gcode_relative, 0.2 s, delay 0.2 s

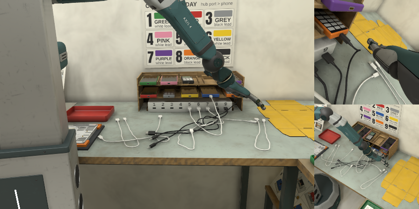R 158 -703 854, 11 0 -99, -3 -100 0, 28, tips 58 103 74, 26 141 100, 4 150 106. Base. Camera -742 -263 1178, 95 -14 -29, -15 -99 -3

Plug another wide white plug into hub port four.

G91 G1 X0.0 Y0.0 Z0.0 A0.0 B0.0 C0.0 S0.0
M100 (thumb) -20.8 -29.8 4.8
M100 (index) -0.1 -51.3 -0.6
M100 (middle) 3.0 -63.4 -43.7
